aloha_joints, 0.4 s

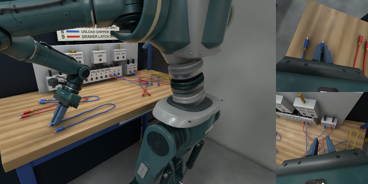R joints 73 73 -69 118 77 -64 20, 488 -276 236, 51 25 -82, 44 -90 0, 26. L joints 71 63 -115 122 50 -95 167, 286 384 16, -7 57 -82, 99 11 -1, 11. Torso joints 485. Base. Camera -289 499 345, 68 -63 -38, -67 -74 3
[1.247, 1.108, -2.015, 2.124, 0.866, -1.655, 2.910, 0.10, 1.266, 1.281, -1.197, 2.068, 1.338, -1.111, 0.348, 0.24, 0.485, 0.000, 0.000, 0.000]

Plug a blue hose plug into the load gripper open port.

[1.275, 1.128, -2.005, 2.172, 0.875, -1.690, 2.866, 0.00, 1.266, 1.281, -1.196, 2.068, 1.339, -1.111, 0.347, 0.24, 0.484, 0.000, 0.000, 0.000]
